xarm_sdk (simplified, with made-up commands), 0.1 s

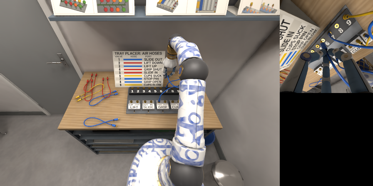R 647 -44 186, -2 2 -100, -98 -22 1, 5, tips 0 -9 147, 10 7 149, -10 5 148. Base. Head 0 50. Camera 17 151 734, 64 0 -77, 0 -100 0
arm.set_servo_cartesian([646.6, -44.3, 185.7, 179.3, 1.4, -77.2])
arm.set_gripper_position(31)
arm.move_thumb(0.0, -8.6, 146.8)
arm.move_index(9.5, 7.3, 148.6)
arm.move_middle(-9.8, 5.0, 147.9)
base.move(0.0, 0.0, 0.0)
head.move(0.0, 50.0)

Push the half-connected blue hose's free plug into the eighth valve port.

arm.set_servo_cartesian([660.9, -80.3, 179.4, 175.3, 2.1, -80.8])
arm.set_gripper_position(0)
arm.move_thumb(0.0, -11.6, 144.8)
arm.move_index(6.5, 4.0, 146.8)
arm.move_middle(-6.6, 3.7, 147.0)
base.move(0.1, -0.2, 0.0)
